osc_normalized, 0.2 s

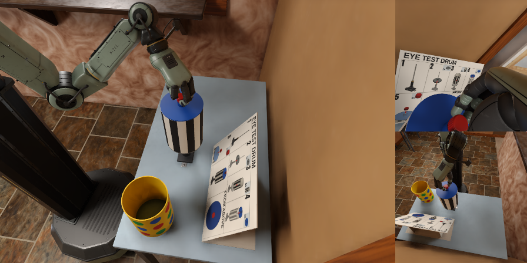R 542 205 1131, 1 0 -100, 81 -59 0, 21, tips 20 34 148, 32 74 150, 8 75 150, -13 51 68. Camera 760 -339 1715, -17 57 -80, 96 27 -1

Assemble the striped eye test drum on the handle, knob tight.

[0.000, 0.000, 0.000, -0.003, 0.001, -0.004, 0.88, 0.005, -0.053, 0.015, 0.006, 0.028, 0.010, 0.001, 0.019, 0.010, 0.000, 0.000, 0.000]
